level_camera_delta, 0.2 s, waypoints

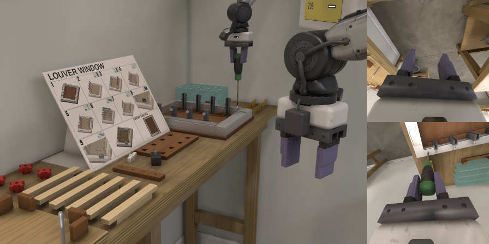R 209 220 1591, 1 100 -1, -87 2 49, 29. L 198 253 626, 0 100 -1, 66 0 -75, 52. Base. Camera 453, 0 28 96, 100 0 0

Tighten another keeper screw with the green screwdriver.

R500497499500497500472 L500500500 B500500500
